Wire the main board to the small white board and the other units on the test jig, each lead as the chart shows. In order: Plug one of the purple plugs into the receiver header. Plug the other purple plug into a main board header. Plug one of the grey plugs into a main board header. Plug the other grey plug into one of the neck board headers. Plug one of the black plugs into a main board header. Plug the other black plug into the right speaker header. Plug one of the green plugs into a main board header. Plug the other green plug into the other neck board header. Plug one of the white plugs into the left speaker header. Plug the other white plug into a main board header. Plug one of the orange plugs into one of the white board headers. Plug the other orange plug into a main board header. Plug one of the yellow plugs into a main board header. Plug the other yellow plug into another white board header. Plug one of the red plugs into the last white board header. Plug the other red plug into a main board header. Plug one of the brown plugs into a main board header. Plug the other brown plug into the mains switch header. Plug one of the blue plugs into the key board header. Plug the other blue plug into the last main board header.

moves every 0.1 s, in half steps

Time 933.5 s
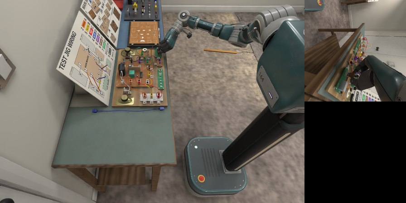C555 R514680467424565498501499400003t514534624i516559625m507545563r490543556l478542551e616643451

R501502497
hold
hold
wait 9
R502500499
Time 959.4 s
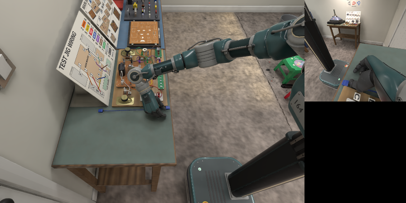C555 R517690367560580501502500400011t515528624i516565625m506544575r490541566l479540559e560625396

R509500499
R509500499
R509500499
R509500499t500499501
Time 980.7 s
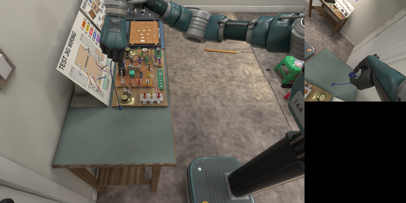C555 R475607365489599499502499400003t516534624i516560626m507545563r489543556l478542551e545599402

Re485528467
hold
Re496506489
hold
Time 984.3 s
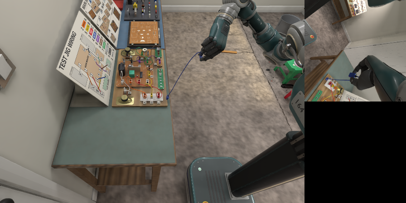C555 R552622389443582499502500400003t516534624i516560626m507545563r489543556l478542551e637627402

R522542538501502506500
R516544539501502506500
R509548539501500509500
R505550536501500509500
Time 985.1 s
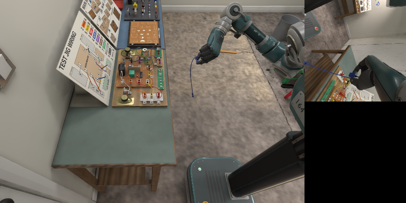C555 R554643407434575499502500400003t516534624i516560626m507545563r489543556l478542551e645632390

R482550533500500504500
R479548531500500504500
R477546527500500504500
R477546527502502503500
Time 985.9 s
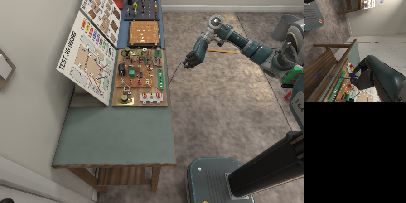C555 R544662419430571499502500400003t516534624i516560626m507545563r489543556l478542551e635636392

R477526513501500502500
R478522510
R482518508
R486512508
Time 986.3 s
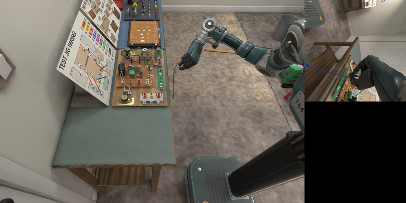C555 R539667422429571499502500400003t516534624i516560626m507545563r489543556l478542551e631636394

R491510505
R495506503
R497502499
R499500498
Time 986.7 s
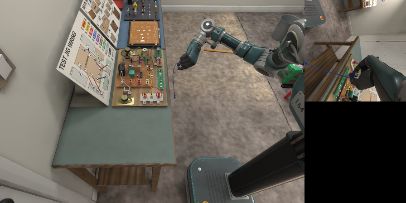C555 R538668423429571499502500400003t516534624i516560626m507545563r489543556l478542551e629636395

hold
hold
hold
hold
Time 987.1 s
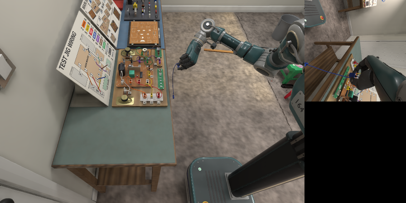C555 R538668423429571499501501400003t516534624i516560626m507545563r489543556l478542551e629636395

hold
R499500498
hold
hold
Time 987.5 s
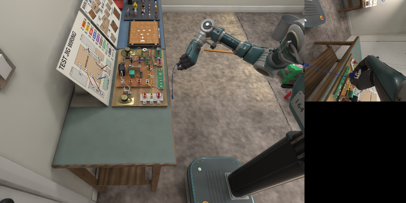C555 R538668423429571499501501400003t516534624i516560626m507545563r489543556l478542551e629636395

hold
hold
hold
hold
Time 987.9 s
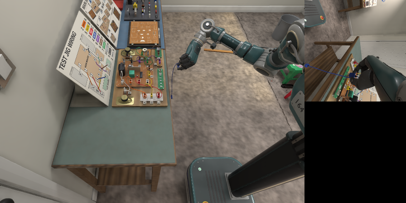C555 R538668423429571499501501400003t516534624i516560626m507545563r489543556l478542551e629636395

hold
hold
hold
hold
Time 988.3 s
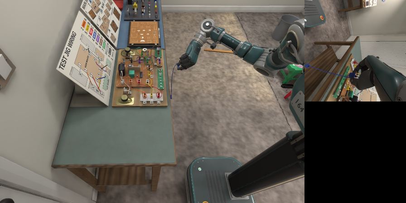C555 R538668423429571499501501400003t516534624i516560626m507545563r489543556l478542551e629636395

hold
Rt502513496i502484494
hold
hold
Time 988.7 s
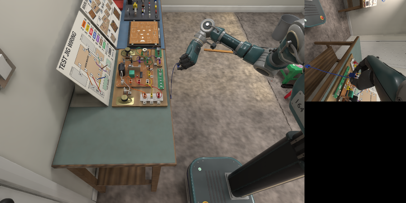C555 R538668423429571499501501400003t516534624i516560625m507545563r489543556l478542551e629636395

hold
hold
hold
hold
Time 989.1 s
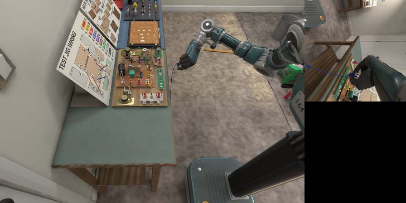C555 R538668423429571499501501400003t516534624i516559625m507545563r489543556l478542551e629636395

hold
hold
hold
hold
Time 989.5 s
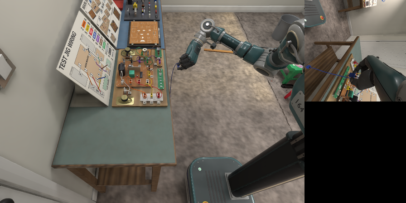C555 R538668423429571499501501400003t516534624i516559625m507545563r489543556l478542551e629636395

hold
hold
hold
hold
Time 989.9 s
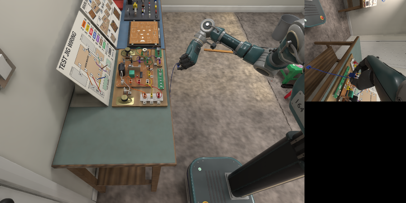C555 R538668423429571499501501400003t516534624i516559625m507545563r489543556l478542551e629636395

hold
hold
hold
Rt500514496
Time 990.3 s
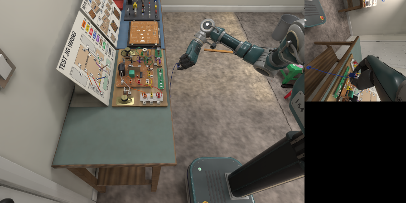C555 R538668423429571499501501400003t516534624i516559625m507545563r489543556l478542551e629636395

hold
hold
hold
hold
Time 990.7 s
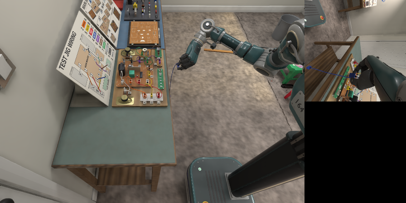C555 R538668423429571499501501400003t515534625i516559625m507545563r489543556l478542551e629636395

hold
hold
hold
hold
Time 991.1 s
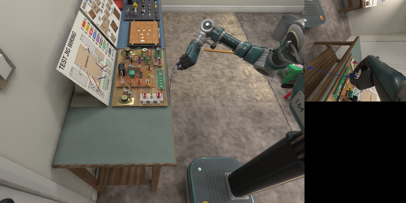C555 R538668423429571499501501400003t515534625i516559625m507545563r489543556l478542551e629636395

hold
R496500498
R493502500
R491504501501500502500t503514495i503485495
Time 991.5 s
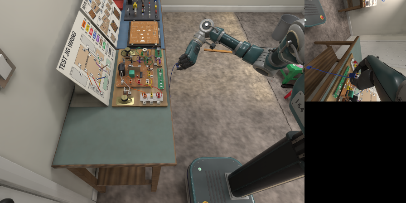C555 R537669423429571499502500400003t515534625i516559625m507545563r489543556l478542551e628636395

R491504501
R491504501
R489502502
R488502500
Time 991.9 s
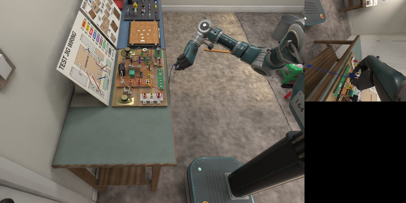C555 R535670424429570499502501400003t516534624i517559626m507545563r489543556l478542551e627637396

R490502499
R491504501501500502500
R491504501
R491502501
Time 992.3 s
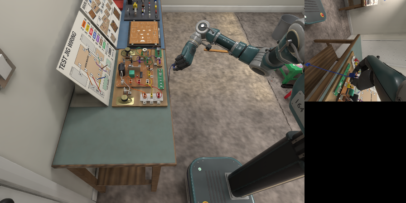C555 R533671424428570500502501400003t516534624i517559626m507545563r489543556l478542551e625637397

R489502502
R488502500
R490504499503500501500
R490504499
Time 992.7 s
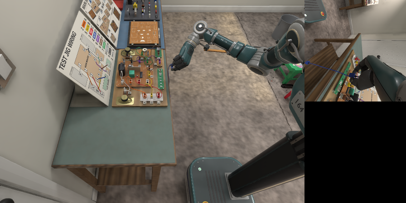C555 R530672425428569500502502400003t516534624i517559626m507545563r489543556l478542551e623637397

R491502501
R491502501
R491504501
R490504499
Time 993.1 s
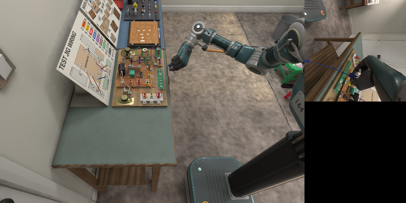C555 R528673425428569500502502400003t515534624i517559626m507545563r489543556l478542551e621637398

R490504499
R490504499501498502500
R491502501
R493502500
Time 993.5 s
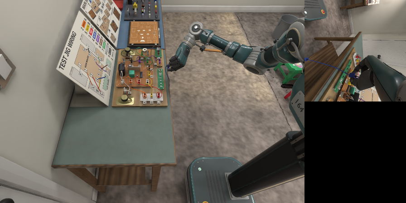C555 R525674426427569500502503400003t515534624i517559626m507545563r489543556l478542551e619637399

R492502498
R492504498
R490504499
R490504499
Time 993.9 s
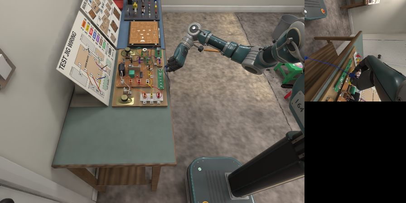C555 R523675426428569500502503400003t515534624i517559626m507545563r489543556l478542551e617637399

R489504497t503514496e485504497
R491504496
R492504498
R493504500
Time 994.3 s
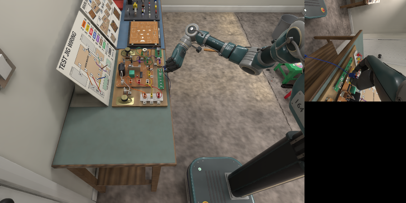C555 R521676426428569500502502400004t516533624i517559626m507545563r489543556l478542551e614638399

R493504500
R492504498
R492504498
R490502499
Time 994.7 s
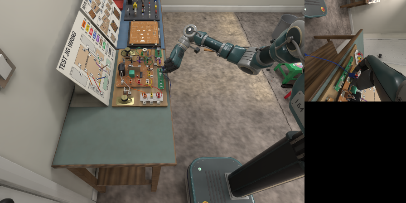C555 R519677426428569500502502400004t516534624i517559626m507545563r489543556l478542551e613638399

R490502499
R490502499
R492502498
R492502498
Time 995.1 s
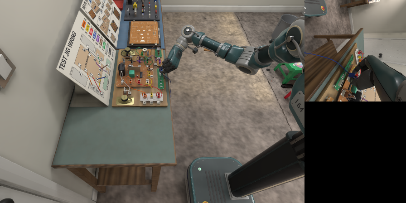C555 R517678426428569500502502400004t516534624i517559626m507545563r489543556l478542551e610638399

R490502499
R491502501
R491502501
R490502499
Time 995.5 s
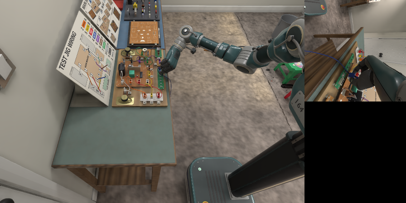C555 R514679426428569500502502400004t517533624i517559626m507545563r489543556l478542551e608637400

R491502501
R493502504
R494502506
R494500506
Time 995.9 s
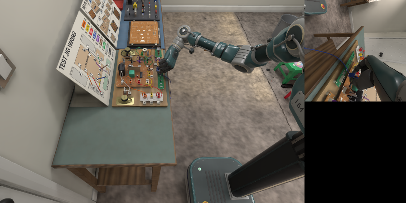C555 R512680428428569500502502400004t517533624i517559626m507545563r489543556l478542551e606637401

R495500507
R498500508
R501500509
R503498510
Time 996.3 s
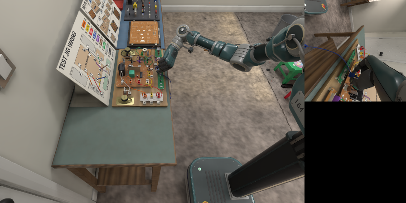C555 R512680430428569500502502400004t517533624i517559626m507545563r489543556l478542551e604636402

R507498508
R508498507
R508498507
R508498507
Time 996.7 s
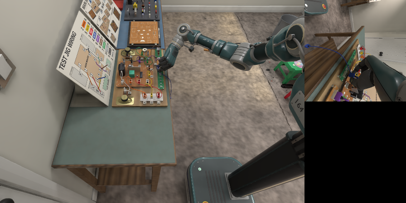C555 R513680432427569500502502400004t517533624i517559626m507545563r489543556l478542551e604635403

R510498506
R510498506
R512498505
R513496502
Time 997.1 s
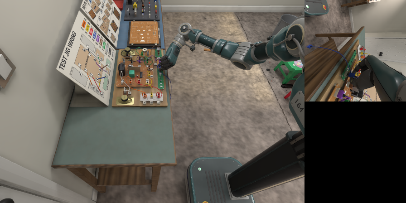C555 R515680433428569500502502400004t517533624i517559626m507545563r489543556l478542551e605635404

R509496499
hold
hold
hold
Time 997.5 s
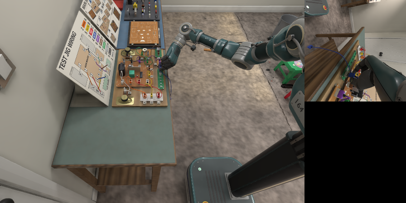C555 R516679434428569500502503400004t517533624i517559626m507545563r489543556l478542551e606634404

hold
hold
hold
hold
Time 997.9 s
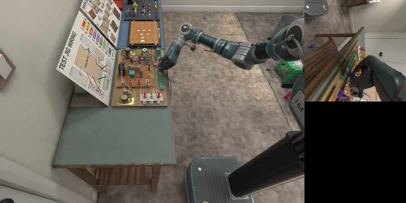C555 R515679434428569500502503400004t517533624i517559626m507545563r489543556l478542551e606634404

R502500499
R502502499499500498500
R502502499
R502502496
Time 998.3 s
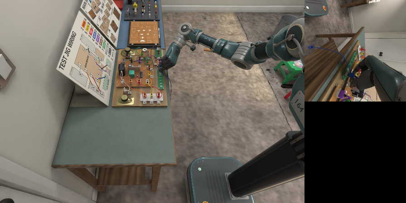C555 R515680434428569500502502400004t517533624i517559626m507545563r489543556l478542551e605634404

R502502496
hold
hold
hold
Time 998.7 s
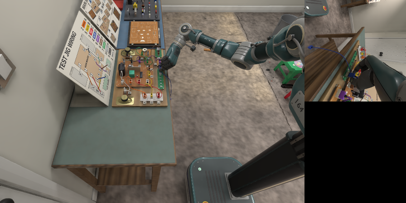C555 R516681434428570500502502400004t517533624i517559626m507545563r489543556l478542551e605634404

hold
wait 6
R503500498
hold
R502502499
